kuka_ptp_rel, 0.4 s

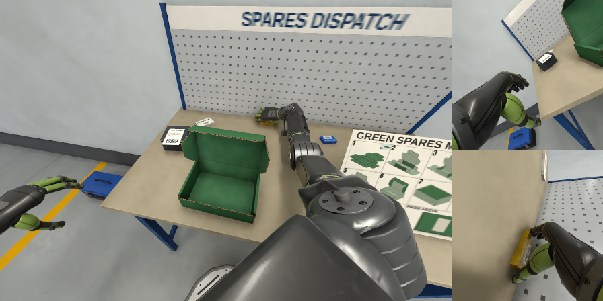R joints 45 43 21 34 54 -54 -114, 577 -687 14, 44 -54 -72, 78 63 0, 96, tips 15 -12 123, 20 104 125, 4 107 125, -13 107 122, -28 104 102. L joints 36 67 -34 121 81 -40 -4, 473 191 150, 30 -31 -90, -64 64 -43, 80, tips 15 1 124, 21 -94 125, 4 -94 126, -13 -95 122, -27 -96 107. Torso joints 440. Base. Head -35 45. Camera 89 -48 531, 58 -40 -71, -57 -82 0

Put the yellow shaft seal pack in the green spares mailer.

R: PTP_REL {A1 0.12, A2 0.01, A3 -0.03, A4 -0.20, A5 0.00, A6 0.05, A7 -0.10}
R: GRIP(76.8)
R: SET_thumb({thumb_x 0.1, thumb_y 14.7, thumb_z 1.8})
R: SET_index({index_x 0.8, index_y -13.8, index_z 1.7})
R: SET_middle({middle_x 0.0, middle_y -15.5, middle_z 0.0})
R: SET_ring({ring_x 0.0, ring_y -14.4, ring_z 0.0})
R: SET_little({little_x 0.1, little_y -9.6, little_z 4.8})
L: PTP_REL {A1 0.05, A2 -0.07, A3 -0.03, A4 -0.04, A5 -0.04, A6 -0.06, A7 0.02}
L: GRIP(79.5)
